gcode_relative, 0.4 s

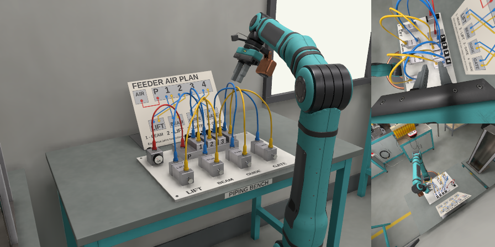R 524 11 299, -9 51 -86, 98 18 0, 26. Camera -724 596 623, 90 -27 -35, -29 -96 -3

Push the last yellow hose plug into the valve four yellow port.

G91 G1 X-0.9 Y-0.3 Z3.9
